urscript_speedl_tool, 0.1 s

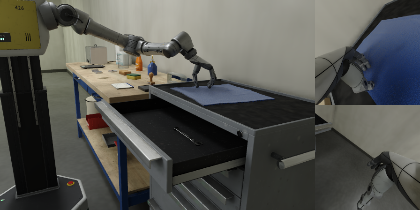R -682 -1 772, 0 100 0, 44 0 -90, 104, tips 9 -10 133, 25 112 135, 7 113 135, -11 113 131. L 223 235 1189, 1 100 0, -100 1 8, 40, tips 14 -24 134, 25 -79 135, 7 -79 135, -11 -79 131. Camera 361, 0 27 96, 100 0 0

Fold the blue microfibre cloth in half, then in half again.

speedl(in_tool([0.000, 0.000, 0.000, 0.00, 0.00, 0.00]), a=5) # right
rq_move(0) # right
set_thumb([0.000, 0.000, 0.000]) # right
set_index([0.000, 0.000, 0.000]) # right
set_middle([0.000, 0.000, 0.000]) # right
set_ring([0.000, 0.000, 0.000]) # right
speedl(in_tool([-0.076, 0.107, 0.001, 0.02, 0.02, -0.29]), a=5) # left
rq_move(155) # left
set_thumb([0.000, 0.000, 0.000]) # left
set_index([0.000, 0.000, 0.000]) # left
set_middle([0.000, 0.000, 0.000]) # left
set_ring([0.000, 0.000, 0.000]) # left
